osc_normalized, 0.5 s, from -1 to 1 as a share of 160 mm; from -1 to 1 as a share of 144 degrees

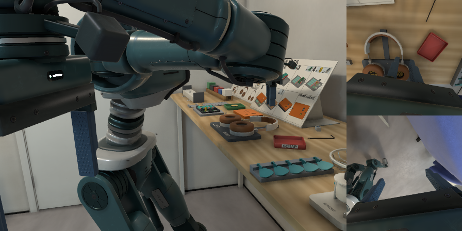R 164 -571 1075, 0 0 -100, 0 -100 0, 110. L 406 320 980, 3 1 -100, 23 -97 0, 26. Base. Camera 340 -756 1200, -28 93 -24, 96 28 -4

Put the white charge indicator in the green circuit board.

[0.000, 0.000, 0.000, 0.000, 0.000, 0.000, -1.00, 0.266, -0.053, -0.029, 0.009, -0.017, 0.130, 0.52, 0.000, 0.000, 0.000]
